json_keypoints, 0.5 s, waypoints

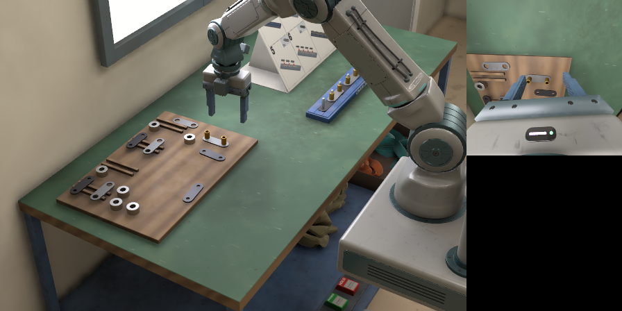R 600 -45 83, 0 1 -100, -99 -15 0, 76. Base. Camera -254 1257 1058, 44 -69 -58, -85 -53 -2
{"arm": {"points": [600.0, -46.3, 203.2, 648.0, -38.2, 83.4, 552.8, -52.2, 82.9]}, "base": [0.0, 0.0, 0.000]}

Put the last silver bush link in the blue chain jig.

{"arm": {"points": [613.0, -12.6, 178.5, 661.7, -12.0, 58.9, 566.4, -11.1, 58.1]}, "base": [0.1, 0.0, 0.000]}
